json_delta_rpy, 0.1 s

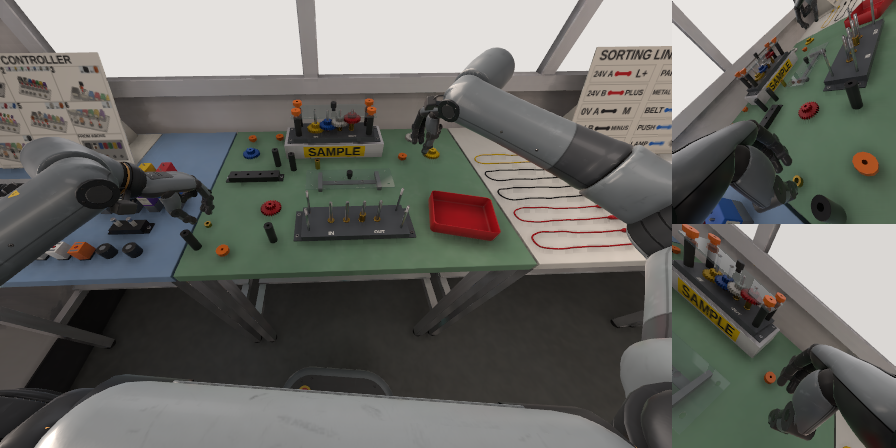R 702 -201 903, -1 1 -100, 98 19 -1, 33, tips 16 23 124, 26 72 125, 6 72 124, -13 40 67. L 456 349 853, 0 0 -100, -88 47 0, 21, tips 17 -28 123, 25 -65 124, 6 -65 125, -13 -40 66. Base. Camera 126 4 1251, 62 4 -78, 6 -100 0

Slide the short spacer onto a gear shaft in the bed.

{"right": {"position": {"x": 18.8, "y": -13.7, "z": -5.0}, "rotation": {"roll": -0.1, "pitch": 0.0, "yaw": -3.0}}, "left": {"grip": 0.22}}
